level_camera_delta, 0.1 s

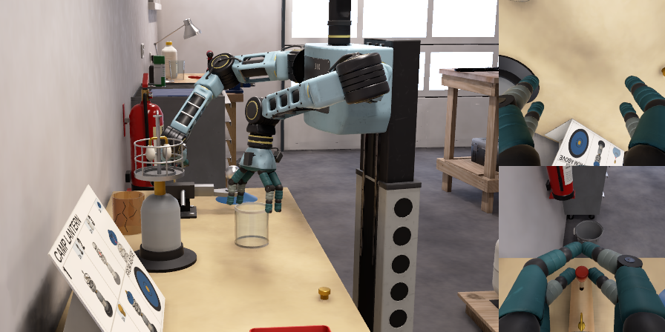R -255 495 2271, -8 50 86, 100 -1 9, 0, tips 18 -6 131, 19 6 131, -19 14 131, -19 -15 131. L 10 447 1584, -10 99 -14, 79 0 -61, 99, tips 19 58 131, 19 -57 131, -19 -57 132, -19 57 131. Base. Camera 614, 0 22 98, 100 0 0

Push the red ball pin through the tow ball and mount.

R500498500500500500501t500502499i500496498m500493498r500506498 L500500500500500500499t500499500i500501500r500500500 B500500500
